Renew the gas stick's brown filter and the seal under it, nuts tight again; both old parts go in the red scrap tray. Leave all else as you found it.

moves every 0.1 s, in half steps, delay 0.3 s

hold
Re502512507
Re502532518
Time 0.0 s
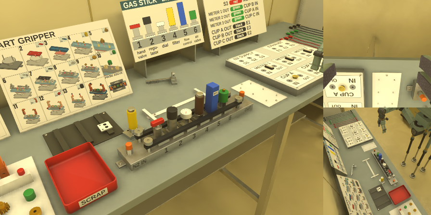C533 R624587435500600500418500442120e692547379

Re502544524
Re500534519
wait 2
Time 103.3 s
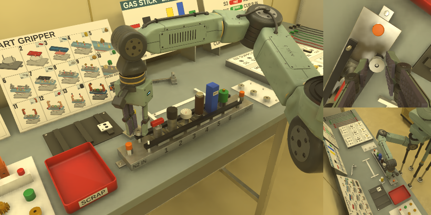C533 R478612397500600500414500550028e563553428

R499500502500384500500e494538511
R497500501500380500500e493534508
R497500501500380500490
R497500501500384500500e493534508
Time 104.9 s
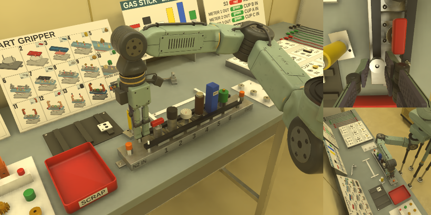C533 R478612396500600500550499413028e561565431

R499498502500618500500e508462490
R500500500500616500500
R500500500500620500500e503488497
R500500500499618502500
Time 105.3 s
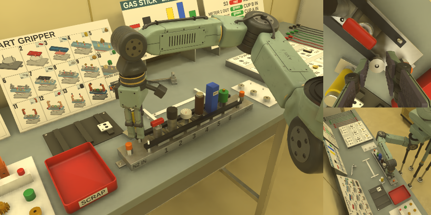C533 R478612396500600500466500406028e562558429

R500500500499616502500e501508503
R500500500500616500500
R500500500500616500500
R500500500500608500500e501490496
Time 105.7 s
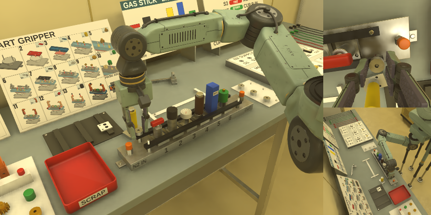C533 R478612397500600500405500468028e563553428

R500500500500586500487e499506502
R500500500500506500500
R500500500500426500500
R499500502500388500500
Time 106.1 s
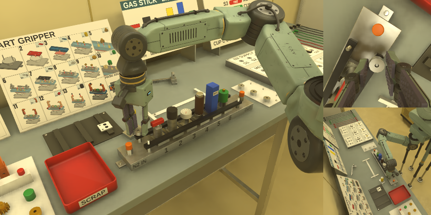C533 R478612397500600500414500551028e563552427

R498500499500382500500e492536510
R498500499500380500500
R498500499500380500490e494530506
R498500499500382500500
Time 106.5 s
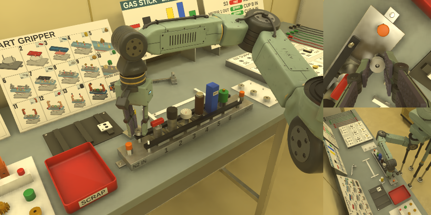C533 R478612396500600500402500520023e562558429

R500500500500382500500
R500500500500382500500e497506501
R500500500498382499500e503490499
R500500500498382499500e500502500
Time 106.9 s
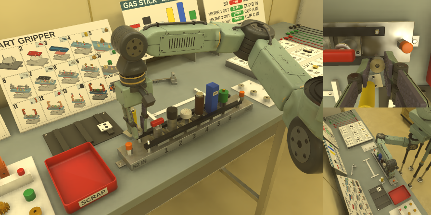C533 R478612397500600500423500436022e561565431

R500500500500386500500e501494498
R500500500500392500500e503492499
R500500500500414500510
R500500500500494500506e500498500
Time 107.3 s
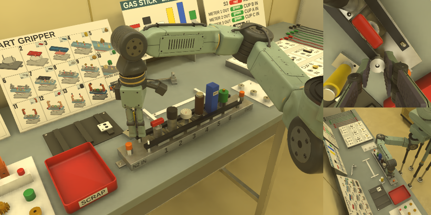C533 R478612397500600500503500400022e560567431

R500500500500574500500e505480498
R500500500500612500500e508468494
R500500500500618500500
R502500501500618500500e509466493
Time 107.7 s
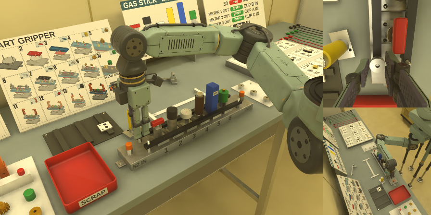C533 R478612397500600500550500413028e560566431

R500500500500616500500
R500500500500618500500e508462490
R500500500499618502500
R500498500500618500500e504496499
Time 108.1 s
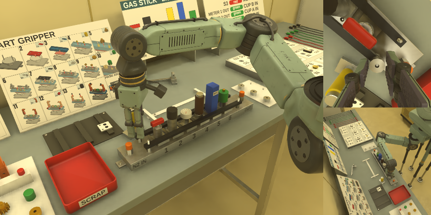C533 R478612396500600500466500406028e562559430

R500498500500618500500
R500500500500616500500e499506502
R500500500500614500500
R500500500499608502500
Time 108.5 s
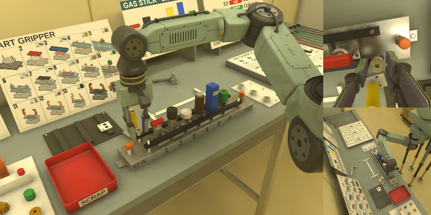C533 R478612396500600500405500468028e563554428

R500500500500596500500
R500500500500558500500
hold
hold
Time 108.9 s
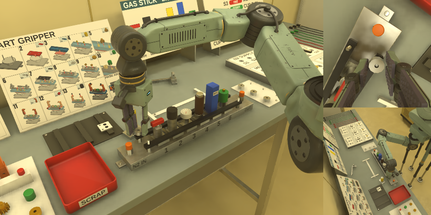C533 R478612397500600500413500550028e563552427

hold
R500500500500450500487e499512504
R500500500500400500500
R500500500500386500500e493538513
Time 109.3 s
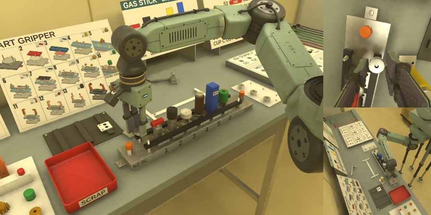C533 R478612397500600500429500570028e563550427

R497500501500382500500
R497500501500382500500e492536510
R497500501499384502500
R497500501499384502490e494530506
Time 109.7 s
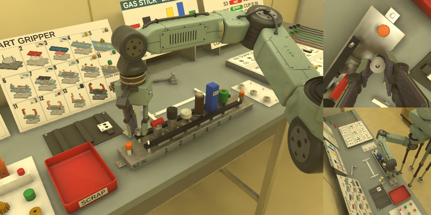C533 R479612396500600500402500519023e563555429

R498500499500382500500
R498500499500382500500e492530506
R498500499499380502500e499510502
R498500499499384502500e503494499
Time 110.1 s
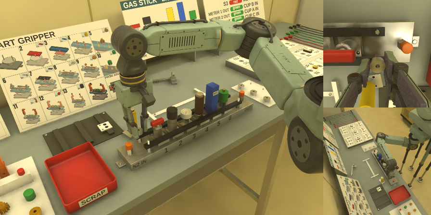C533 R479612397500600500423500436022e561563430

R498500499500384500500
R498500499500390500500e497510501
R500500500500414500510e505484498
R500500500500492500506e508466494
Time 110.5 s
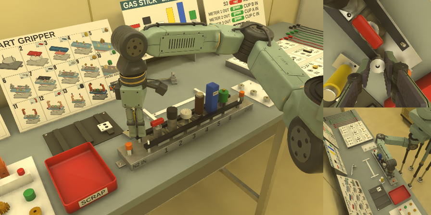C533 R478612397500600500491500400022e561566431

R500500500500576500500e508468494
R500500500500612500500
R500500500500618500500e509466493
R500500500499618502500
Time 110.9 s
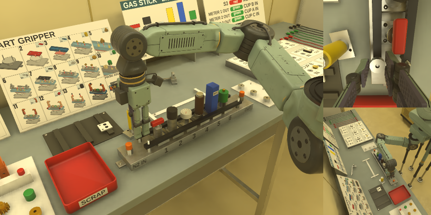C533 R478612396500600500550500414028e561563430

R500500500499618502500e510462489
R500500500500616500500e505476493
R500500500500616500500e501494498
R500500500500616500500e499504502
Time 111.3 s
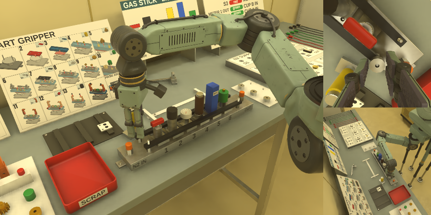C533 R478612396500600500466500406028e562556429

R500500500500620500500e501506503
R500500500499616502500
R500500500500600500487e501508503
R500498500500518500500
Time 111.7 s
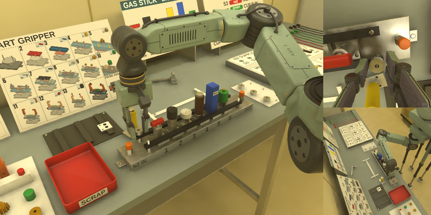C533 R478612397500600500405500468028e563554428

R498500499500430500500
R500500500500390500500
R497500501500380500500e492538510
R497500501500380500500
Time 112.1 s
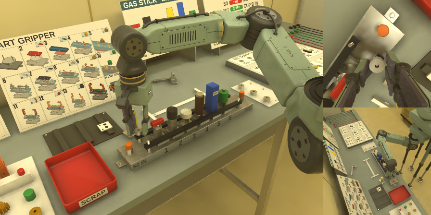C533 R478612396500600500403500524025e563556429

R498500499500380500500e494530506
R498500499500378500490
R498500499500378500500e500500500
R498500499500384500500e504490499
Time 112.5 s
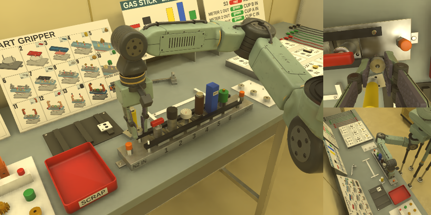C533 R478612397500600500418500443022e561564431

R498502499500384500500e499508502
R500502500498384499500e503494499
R500502500498398499510e503492499
R500502500500482500506
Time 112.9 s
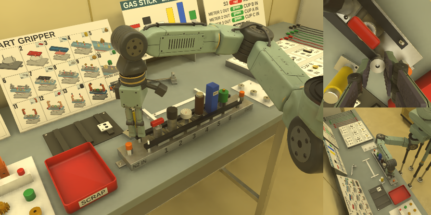C533 R478612397500600500495500400022e560566431

R500500500500572500500e506476496
R500498500500610500500
R500498500500616500500e509466493
R500500500500618500500
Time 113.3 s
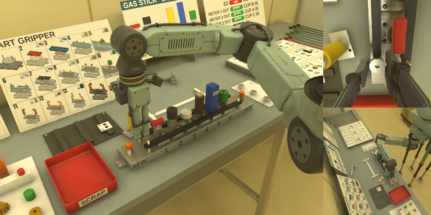C533 R478612397500600500549500413028e560566431

R500500500500616500500e508464490
R500500500500618500500
R500500500500616500500e503488497
R500500500499616502500
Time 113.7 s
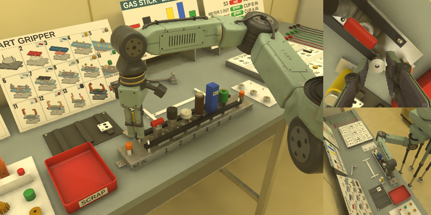C533 R478612396500600500467500406028e562558429

R500500500500618500500e502500501
R500500500500616500500e499506502
R500500500500598500487
R500500500500516500500
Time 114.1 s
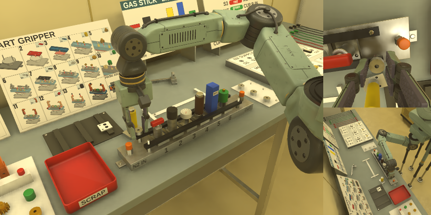C533 R478612396500600500405500468028e563553428

R500498500500432500500
R497500501500390500500e494534511
R498500499500382500500
R498500499499382502500e495534509
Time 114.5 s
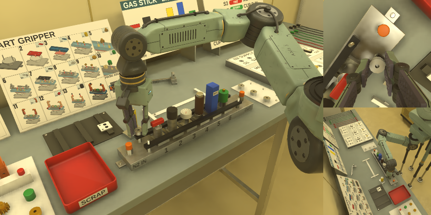C533 R479612396500600500403500524023e563554428

R498500499499380502490
R498500499500382500500e492530506
R498500499500382500500
R498500499500380500500e497516503
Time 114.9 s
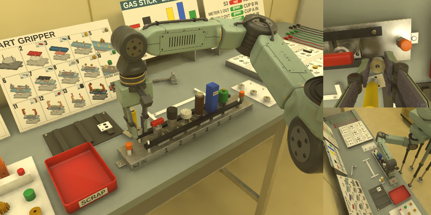C533 R478612397500600500418500442022e562561430

R500500500500380500500e503492499
R500500500500384500500
R500500500500390500500e497508501
R500500500498432499500e501492498
